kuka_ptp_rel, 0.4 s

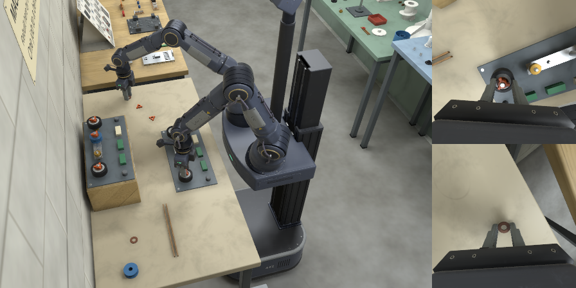R joints 16 51 -22 62 0 59 1, 553 -471 12, 1 0 -100, -50 -87 0, 27. L joints -30 32 -16 117 -17 39 3, 388 114 57, 0 0 -100, -45 -89 0, 34. Torso joints 530. Camera 551 1184 1304, -18 -68 -71, -97 26 0

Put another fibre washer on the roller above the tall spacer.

R: PTP_REL {A1 -7.07, A2 -7.43, A3 -1.54, A4 12.06, A5 -1.91, A6 -3.11, A7 4.49}
R: GRIP(0.0)
L: PTP_REL {A1 4.38, A2 -4.40, A3 -0.78, A4 -5.41, A5 0.53, A6 7.39, A7 -5.37}
L: GRIP(70.4)
